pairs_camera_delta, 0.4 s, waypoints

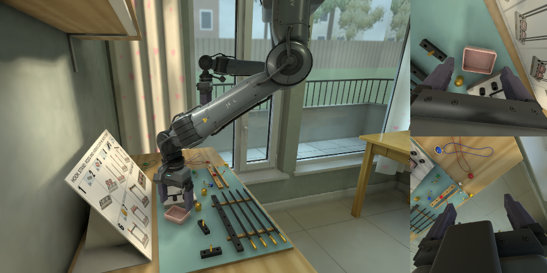R 8 -162 1079, 2 95 30, 24 -29 93, 94. L -93 211 669, 2 95 30, -87 -13 47, 88. Base. Camera 472, -2 -95 -30

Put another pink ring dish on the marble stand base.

R: position x=-1 y=+0 z=+0 | L: position x=+0 y=+41 z=+16 rotation rx=-0.3 ry=+0.1 rz=-0.2 | base forward=+0 left=+0 turn_left=+0.0
